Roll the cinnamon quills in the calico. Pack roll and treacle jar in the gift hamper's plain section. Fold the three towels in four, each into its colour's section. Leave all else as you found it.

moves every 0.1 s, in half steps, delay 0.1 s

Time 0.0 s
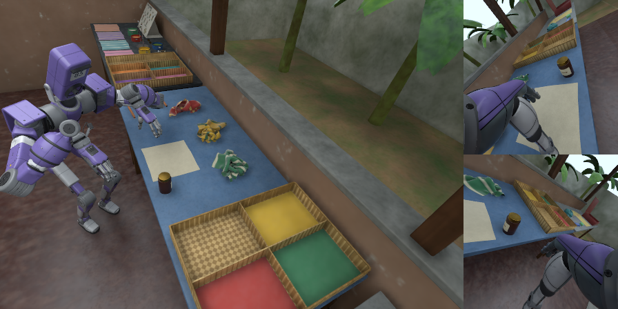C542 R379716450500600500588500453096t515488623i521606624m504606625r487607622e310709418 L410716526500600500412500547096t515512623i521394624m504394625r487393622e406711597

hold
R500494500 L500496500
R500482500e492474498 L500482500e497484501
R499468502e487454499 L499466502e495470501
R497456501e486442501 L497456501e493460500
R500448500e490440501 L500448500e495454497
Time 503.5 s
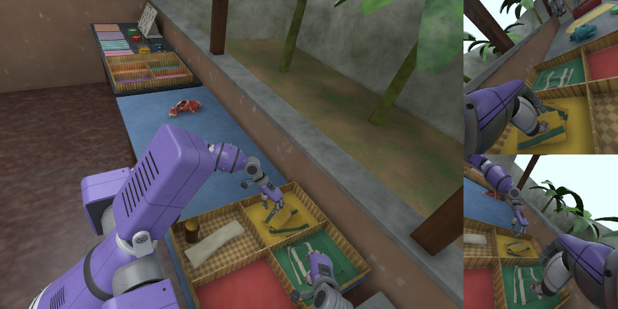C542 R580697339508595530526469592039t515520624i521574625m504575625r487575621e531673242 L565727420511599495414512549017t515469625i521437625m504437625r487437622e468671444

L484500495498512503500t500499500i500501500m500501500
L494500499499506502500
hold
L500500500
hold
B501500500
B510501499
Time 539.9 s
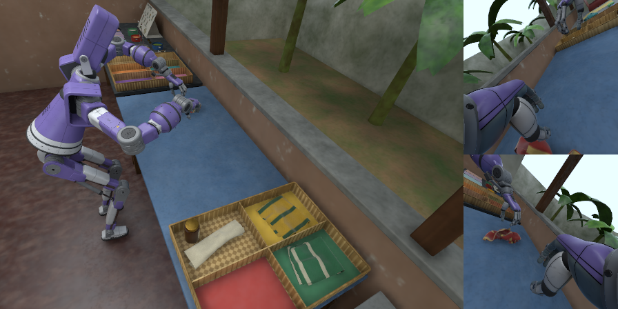C542 R464697550509595530528469591039t515520624i521574625m504575625r487575621e414673454 L434715629516599494407517534039t515480624i521426625m504426625r487425622e336659665

B500517500
B500516500
B500515500
B500514500
B500512500
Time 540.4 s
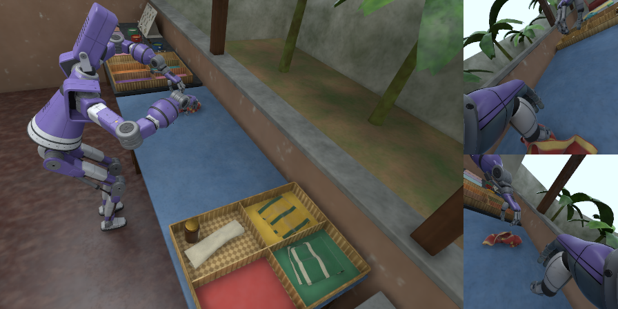C542 R460697558509595530528469591039t515520624i521574625m504575625r487575621e410673462 L430715637516599494407517534039t515480624i521426625m504426625r487425622e332659673

B500510500
B500508500
B500507500
B500506500
B500504500
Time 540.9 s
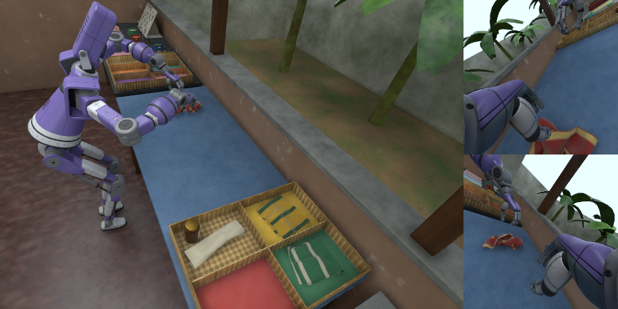C542 R458697563509595530528469591039t515520624i521574625m504575625r487575621e407673468 L428715642516599494407517534039t515480624i521426625m504426625r487425622e329659679

B500502500
hold
hold
hold
R498504503 L501502505497496501500
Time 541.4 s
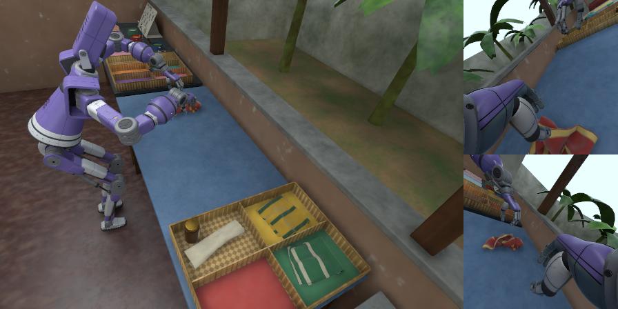C542 R458697564509595530528469591039t515520624i521574625m504575625r487575621e407673468 L428715643516599494407517534039t515480624i521426625m504426625r487425622e329659679

R495508504499500502500 L505504515493492500500t501499500r500501500
R490512508500498504500 L508508526487486502500i500501500m500501500
R487516511500496504500 L510514534484482504500t500498500i500502500m500502500r500502500
R485520514499496506500 L512516542479478504500t500496500
R484522516500498507500 L514518548477476503500t500499500m500502500r500502500
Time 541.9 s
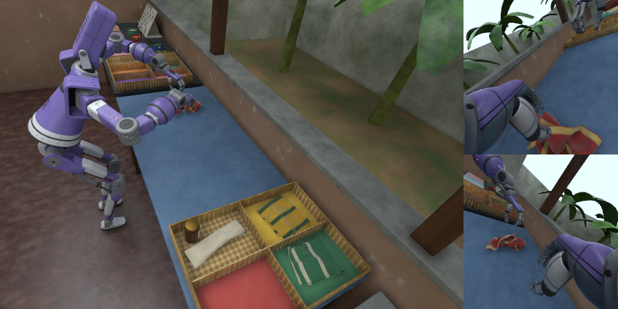C542 R455701567505595529527470592039t515520624i521574625m504575625r487575621e408674469 L430717649515598484403518518036t515478624i521428625m504428625r487427622e328662680

R482524515500498507500 L515518550477474503500t500497500i500502500
R479526516500496507500 L515520550476474505500t500494499i500504499m500503499
R481524517500496507500 L516522549476474505500t500499500i500501500m500501500r500501500
R481526517499496509500 L515524550476474505500t500496500i500502500m500502500r500501500
R481526517499496509500 L515524550477474503500t500501500i500499500m501500500r500501500
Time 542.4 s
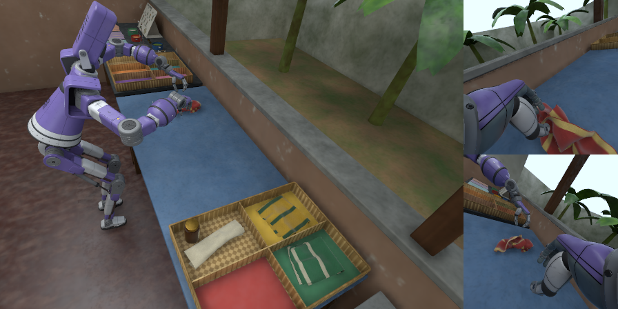C542 R450707570499596530526472592039t515520624i521574625m504575625r487575621e409676470 L434722661517593468401516494029t515474624i521430625m504430625r487429622e329667680

R479526516500496507500 L513526545479476504500t500501500i500501500m500501500r500502500
R479526516500496507500 L512526539482478503500
R481524512499496506500 L510526534485482503500t500501500m500501500e509516496
R483522509500496504500 L506526525488486500500t500498500e511510497
R484518507500496504500 L505526515493492500500t501493499i500502500m500501500e505512496
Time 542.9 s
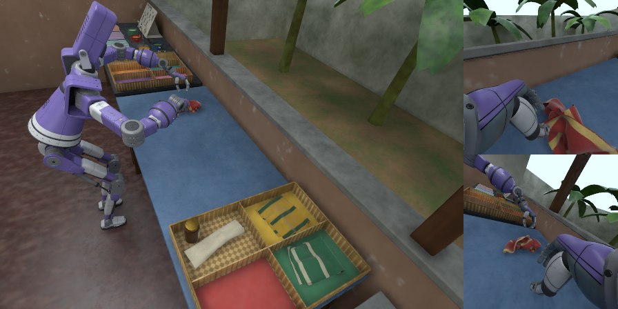C542 R444714574491595529524474593039t515520624i521574625m504575625r487575621e410679473 L437729671522587455404509472029t515475624i521431625m504431625r487431621e331673679

R486514504 L505526503497496501500t500500501i500499500
R487514502501498503500 L505528496t500497500i500503500m500502500
R488512500501496503500 L506528490t499504500i500500501m500500501
R487512499501496503500 L505530487t500502500m500499500
R488510500501498503500 L507530483i500499500m500499500
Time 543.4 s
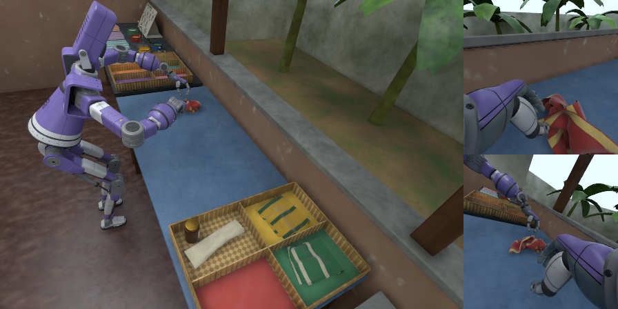C542 R441717575488595529522474594039t515520624i521574625m504575625r487575621e409680473 L438736670522586455405509470025t515473624i521432626m504432626r487431621e333677678

R489510498501498503500 L507528483
R491508499 L507524483
R491506499502498501500 L506522485
R496504500 L505516487
R497504501 L505510491
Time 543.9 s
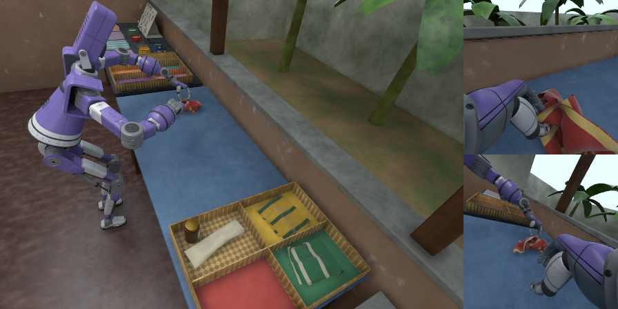C542 R438719575486594530521474594039t515520624i521574625m504575625r487575621e409681472 L440742666522586455405509470028t515475624i521432625m504432625r487431621e336680676

R498502499 L502506497
hold
R500500500
hold
Lt500497500i500503500m500503500r500503500
Li500502500m500501500r500506500
Lt500491498i500505499m500502499r500506500
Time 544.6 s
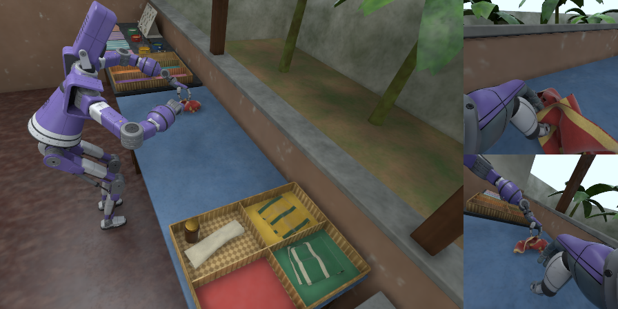C542 R438720575486594530521474594039t515520624i521574625m504575625r487575621e409682472 L440744666522586455405509470025t515473624i521433625m504433625r487432622e337681676

L503500499t500499500i500501500m500501500r500502500
Lt500496499i500503499m500502499r500503500
Lt500502501i500500501m500501500r500501500
L503500499r500503500
L504500500t500496499i500502499m500501500
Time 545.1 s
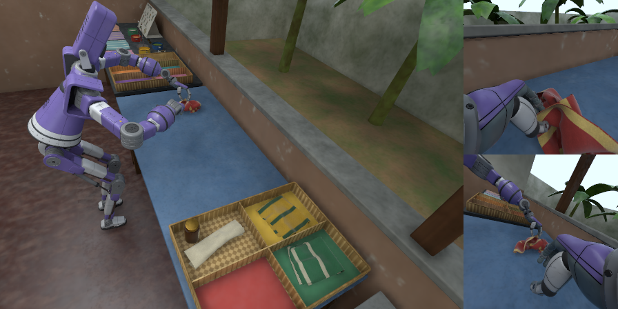C542 R438720575486594530521474594039t515520624i521574625m504575625r487575621e409682472 L441744665522586455405509470019t515469624i521436625m504435625r487438622e337681676

L504500500t500497501i500504500m500504501r500504500
L504502500t500497501i500505500
Lt500498501i500503501m500504501
Lm500503500r500502500
Lt500492498i500504499m500503499r500504500
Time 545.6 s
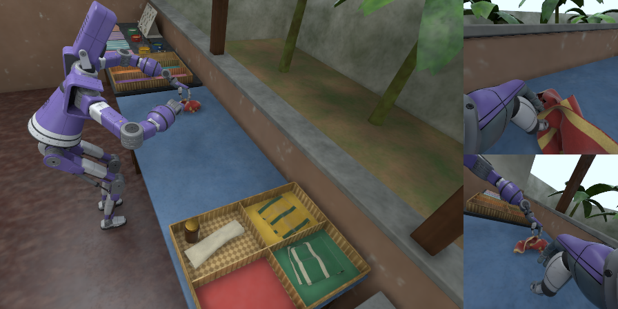C542 R438720575486594530521474594039t515520624i521574625m504575625r487575621e409682472 L442744665522586455405509470011t515466625i521441626m504439626r487442622e338681675

L502500501t501486495i500508497m500505498r500504500
Lt501483494i500510497m500505498
L501500498
Lr500501500
Lt502488495i499508497m500502499r500501500
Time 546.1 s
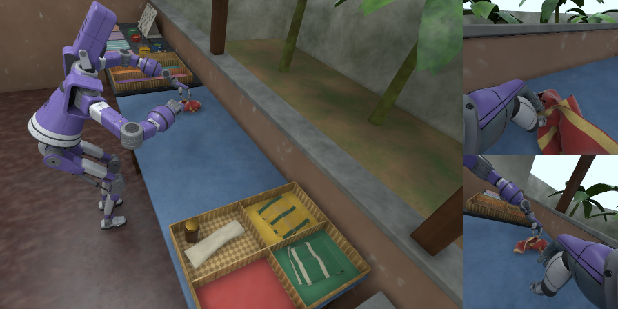C542 R438720575486594530521474594039t515520624i521574625m504575625r487575621e409682472 L442744665522586455405509470000t515458623i522444625m504444624r487446622e338681675

Lm500503499r500502500
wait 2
L500496500
L499490497503498499500i499509497
L499482495505498499500
L500474493507498500500
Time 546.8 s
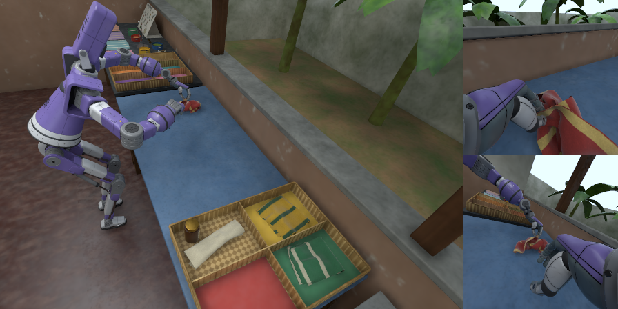C542 R438720575486594530521474594039t515520624i521574625m504575625r487575621e409682472 L442742665523587456405509470000t515458622i521444625m504445624r487448622e338680676

L499468490507498500500t502488496e502448504
L498464487509498501500e502436501
L497462485511496502500e506432497
L497460485511496502500t502488495i499510496r500501500e507440495
L497460485510498499500m500503499e497454498
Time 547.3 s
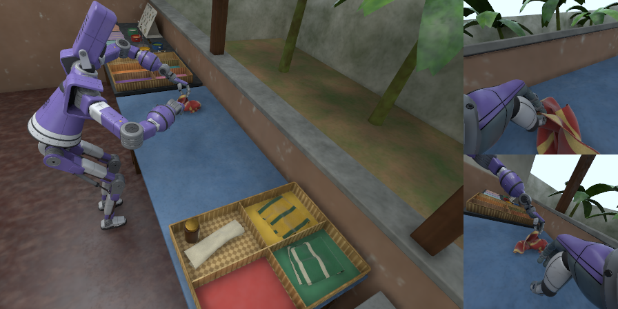C542 R438720575486594530521474594039t515520624i521574625m504575625r487575621e409681472 L442733662524590464406512468000t515457623i521443626m504445624r487448622e338666676

L496460484510496499500e492470502
L495458481509496501500e485484505
L494454478509496501500
L495452474511496502500
L495446469513496501500
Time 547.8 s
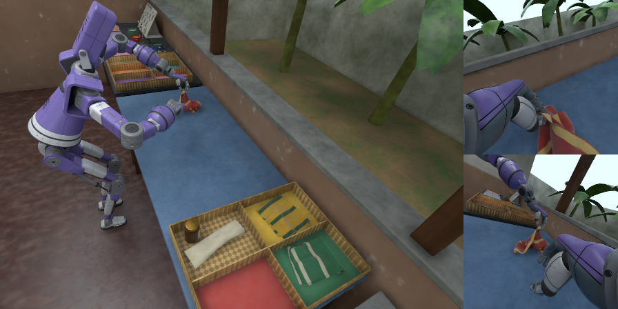C542 R438720575486594530521474594039t515520624i521574625m504575625r487575621e409682472 L440722658525593473407515466000t515457623i521443625m504445624r487449622e336658676

L492446465513494501500
L492442463513494501500
L492444465511496502500e501464491
L494448466511496502500e504464489
L494456471511496502500e507468488
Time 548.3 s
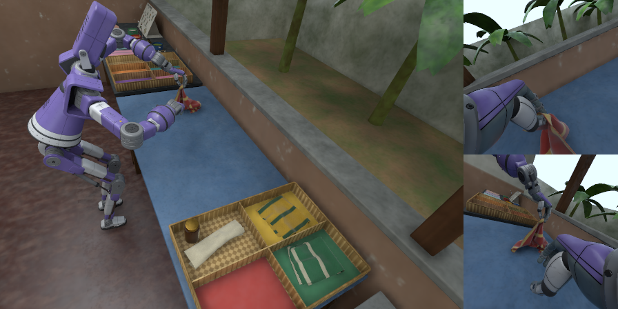C542 R438720575485594530521474594039t515520624i521574625m504575625r487575621e409682472 L438707649526595485409519463000t515457623i521443625m504445624r487449622e335651675

L495462474509496501500e506474490
L497472482506498501500e505480491
L498482487e504486493
L499494495502500501500
hold
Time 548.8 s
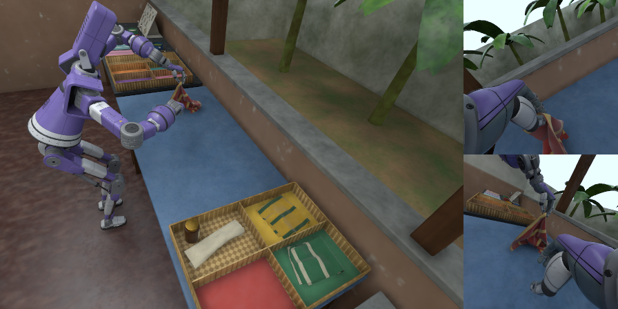C542 R438720575486594530521474594039t515520624i521574625m504575625r487575621e409682472 L437700644525596492410521463000t515457623i521443625m504445624r487449622e336644673

hold
hold
hold
L502498501
hold
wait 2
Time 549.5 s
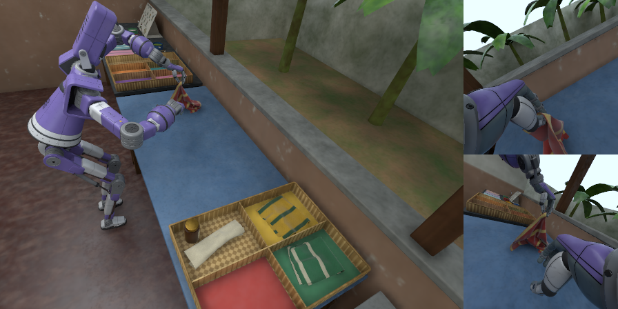C542 R438720575486594530521474594039t515520624i521574625m504575625r487575621e409682472 L438700644525596492410521463000t515457623i521443625m504445624r487449622e336644673

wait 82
L499494497501498498500
L500486493504496498500
L500474488506494497500
L498466483509490496500
L498460480511488493500
L497456477513488494500
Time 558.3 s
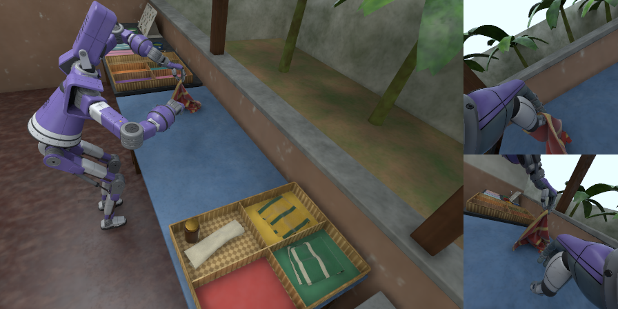C542 R438720575486594530521474594039t515520624i521574625m504575625r487575621e409682472 L437695642528596497412524459000t515457623i521443625m504445624r487449622e337642671

L498454476513486494500e520484482
L501452475513486494500e520484482
L500456479511488493500e516480481
L499458481510490494500
L497464485509490496500e516488484
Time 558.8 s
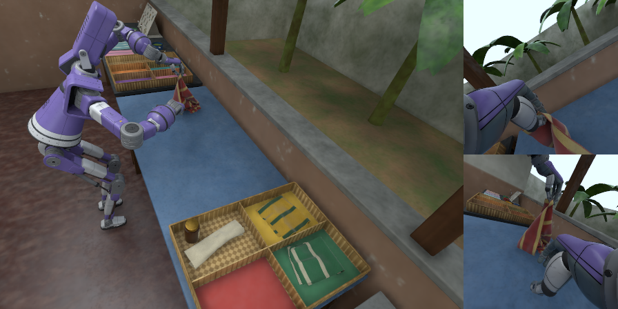C542 R438720575486594530521474594039t515520624i521574625m504575625r487575621e409682472 L437681637534593513420536452000t515457623i521443625m504445624r487449622e342635665

L499466486507490495500e516498489
L500468488509492493500
L499468490509492493500
L500464488507492495500e513492486
L500466488507492495500e518502490
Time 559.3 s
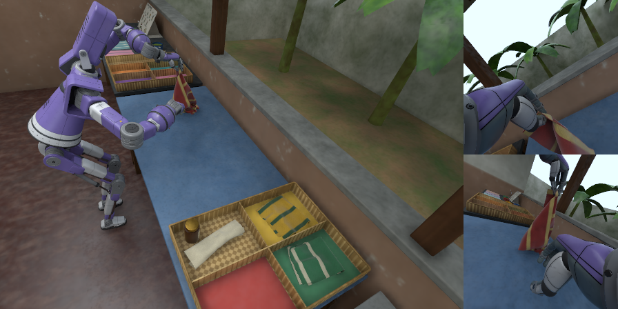C542 R438720575486594530521474594039t515520624i521574625m504575625r487575621e409682472 L437672633538590523426544449000t515457623i521443625m504445624r487449622e346633662

L502468489506492494500
L501468491506492494500
L499472490506494494500
L499474490505494496500
L500478493505494496500
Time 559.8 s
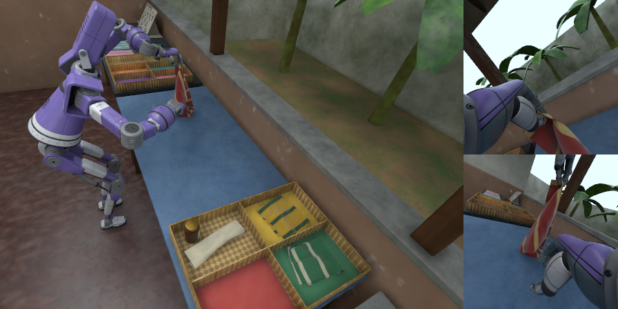C542 R438720575486594530521474594039t515520624i521574625m504575625r487575621e409682472 L437664631540587530431550447000t515457623i521443625m504445624r487449622e348632659

L500480496504496498500e507498492
L501486498504498498500e508508498
L501494498e509512501
hold
L500498500
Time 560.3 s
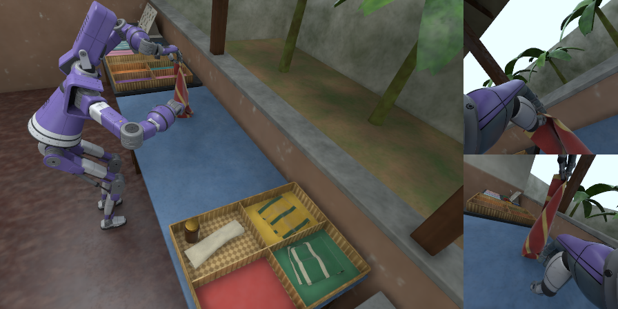C542 R438720575486594530521474594039t515520624i521574625m504575625r487575621e409682472 L437660630541585534434553446000t515457623i521443625m504445624r487449622e350632657

hold
hold
hold
B499498500
B497493500
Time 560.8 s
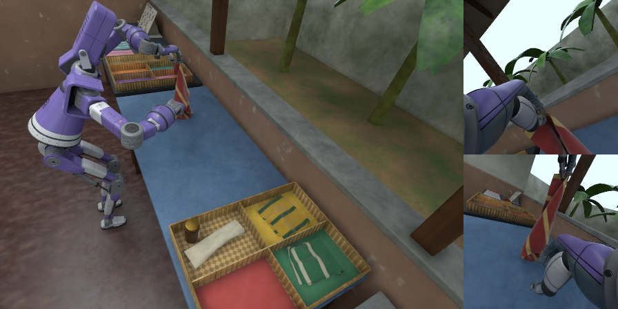C542 R438720575486594530521474594039t515520624i521574625m504575625r487575621e409682472 L437660630541585534434553446000t515457623i521443625m504445624r487449622e350632657

B494488500
B491484500
R499500497500498500500 B489480500
L498500499500498500500 B488475501
R501500498500500500500 B486472501
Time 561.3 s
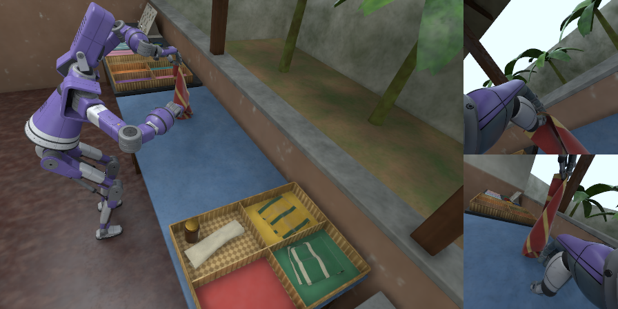C542 R437720566485595529520474594039t515520624i521574625m504575625r487575621e408682461 L437660621541585534435553446000t515457623i521443625m504445624r487449622e350632647

B484469500
B483467500
B482464500
B481462501
B481462501
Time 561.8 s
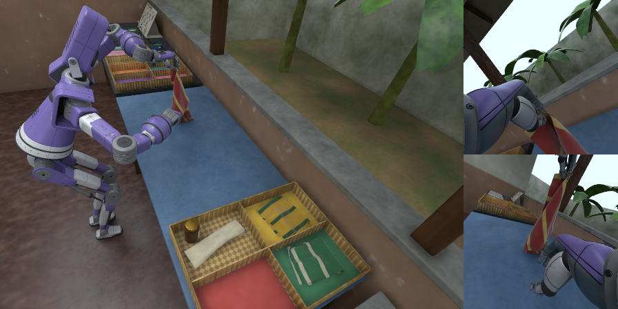C542 R437720546485595529521474594039t515520624i521574625m504575625r487575621e408682441 L436660602541585534435553446000t515457623i521443625m504445624r487449622e350632626

B481462500
B481463500
B481463500
B483465501
B484468501
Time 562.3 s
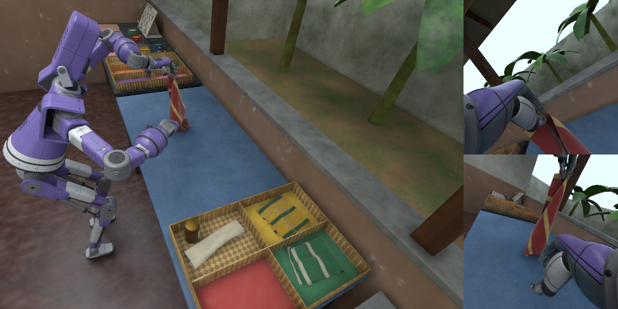C542 R436720526485594529520474594039t515520624i521574625m504575625r487575621e408682423 L436660581541585534435553446000t515457623i521443625m504445624r487449622e349632608

B485471500
B487474500
B489477500
B491481500
B493486500
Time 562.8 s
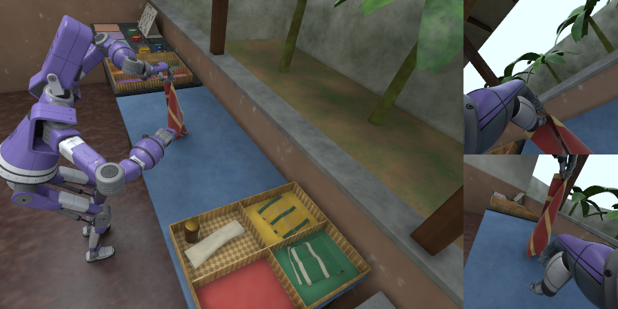C542 R436720509485594529520474594039t515520624i521574625m504575625r487575621e407682406 L435660564541585534435553446000t515457623i521443625m504445624r487449622e349632591

B495491501
B497495500
hold
hold
hold
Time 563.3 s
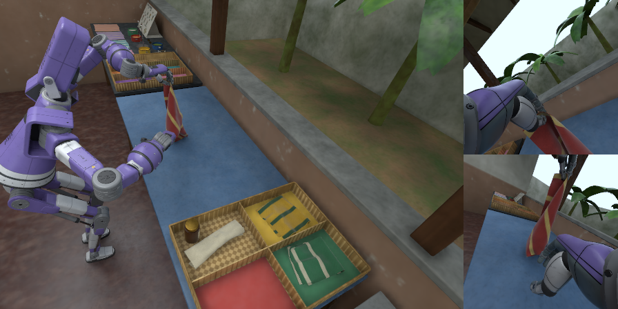C542 R436720504485594529520474594039t515520624i521574625m504575625r487575621e407682401 L435660559541585534435553446000t515457623i521443625m504445624r487449622e348632586

hold
hold
hold
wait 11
L500498500500502500500
R501498498 L497494501500506500500
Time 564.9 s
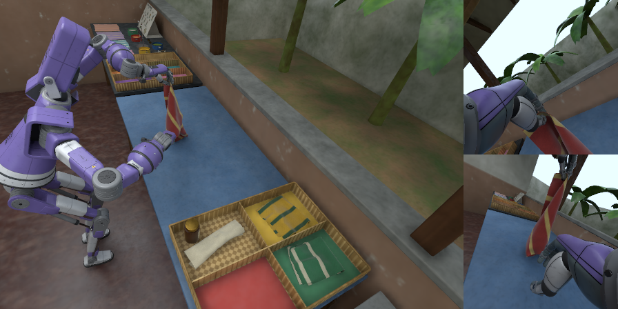C542 R436720504485594529520474594039t515520624i521574625m504575625r487575621e407682401 L435660559541585534435553446000t515457623i521443625m504445624r487449622e348632586

R502496497499502502500 L495488501500512500500
R503494495500502504500 L492484502500518500500
R503494495500502504500 L489480503500522500500
R504494493500504504500 L489476503500526500500
R502492492499504506500 L489474503500530500500
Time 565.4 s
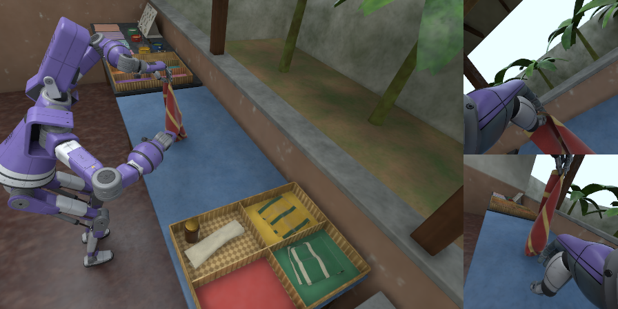C542 R437719503483594529522475594039t515520624i521574625m504575625r487575621e407681401 L433656560545585528428553456000t515457623i521443625m504445624r487449622e343633591

R502490492499504506500 L487474502500534500500e462528538
R504490493499504506500 L486474504498534499500
R504492493500504507500 L487476506498534499500
R502492492499504509500 L488474505500534500500
R501492494499506509500 L487476502500534500500
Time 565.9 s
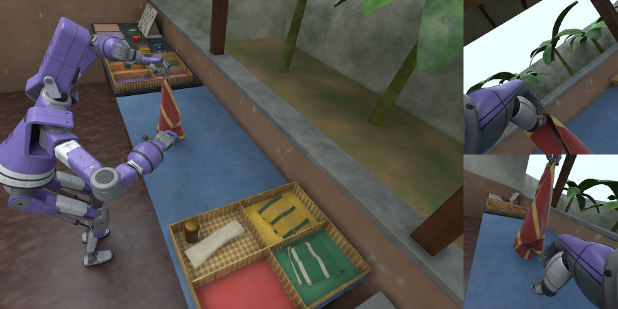C542 R437716501478593529528477593039t515520624i521574625m504575625r487575621e407680400 L430649560552585513418553480000t515457623i521443625m504445624r487449622e333638600

R502492497500506507500 L487480502500532500500
R503494499500506507500 L489484503499530502500
R503496499499506509500 L491486504498530499500
R503496499498506511500 L492488502498528499500
R500498500500506512500 L492490502500528500500
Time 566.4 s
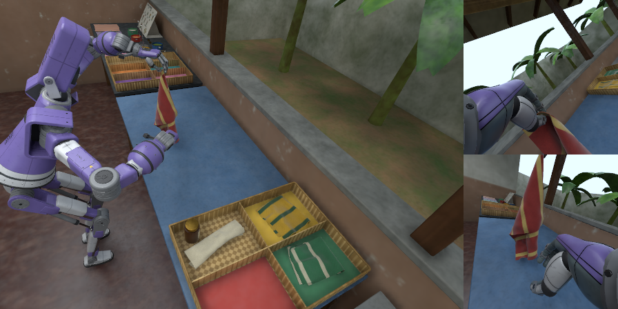C542 R438714500473591530535480592039t515520624i521574625m504575625r487575621e406680399 L427644560553585498415553504000t515457622i521443625m504445624r487449622e325642604

R500498500502506513500 L490488501500528500500
R502498501501506514500 L489490503498528499500
R501496503503508515500 L489490503498526499500e490510506
R501496503503510515500 L490492501499528497500e493510505
R499498502503510518500 L490490501499528497500
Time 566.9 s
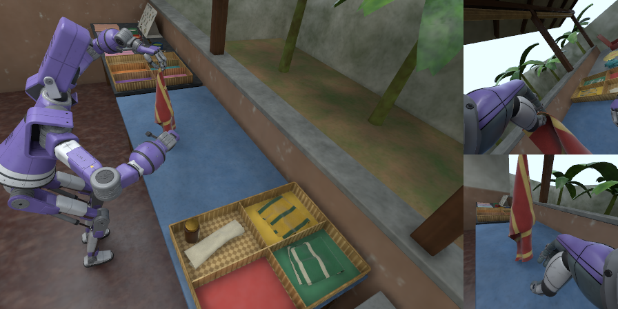C542 R437713501463587534543483589039t515520624i521574625m504575625r487575621e407680400 L425641560551584484419554525000t515457622i521443625m504445624r487449622e322646606

R501498503503510518500 L490490501498526499500
R501500503504510516500 L492492502498526499500
R501498503504510516500 L492494502499528497500
R499500502504510516500 L492494502501528498500
R499500502504512516500 L493496500500526500500
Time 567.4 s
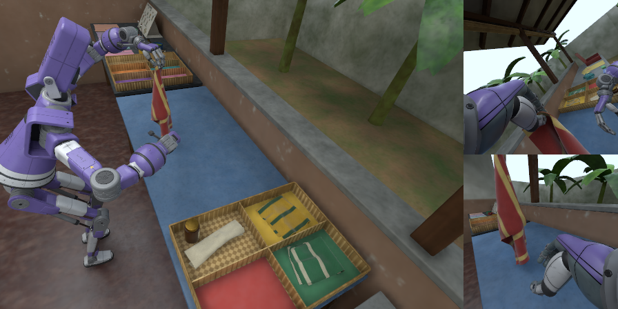C542 R437713502454579540553488584039t515520624i521574625m504575625r487575621e407681400 L422639560548583471429556543000t515457622i521443625m504445624r487449622e323650607

R499500502505512515500 L494498499500526500500
R499500502506512513500 L494498499500526500500
R499500502506514513500 L496498500500524500500
R498502499507514511500 L498498499498524499500
R497502501508514510500 L498502499500524500500
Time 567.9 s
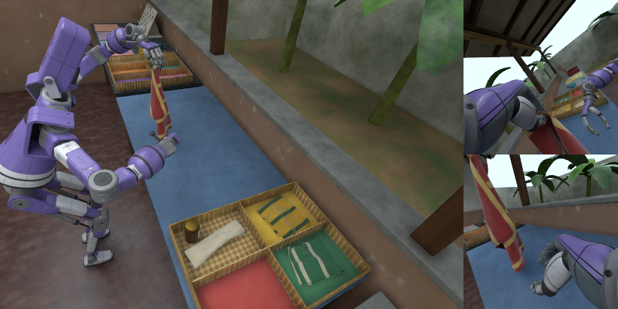C542 R437712502449570550564492576039t515520624i521574625m504575625r487575621e405682398 L420638559540583461441556558000t515457622i521443625m504446624r487449622e329654606

R497502501508518510500 L498502499500526500500
R497502501509520512500 L497502501499526502500e533498487
R497502501511520513500 L498502499499528502500
R497500501511522513500 L498500499500528500500
R497502501511524513500 L498502499500526500500
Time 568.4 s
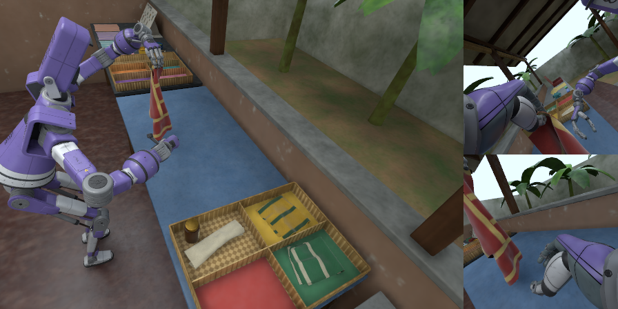C542 R436712503452560564577493564039t515520624i521574625m504575625r487575621e402682394 L419639559529583452457556571000t515457622i521443625m504446624r487449622e337655603

R497502501510522511500 L498502499502526501500
R497504501510522511500 L500502500502524501500
R497504501510522511500 L501502498500524500500
R497502501508520510500 L500502500500520500500
R497500501508518510500 L500502500500520500500
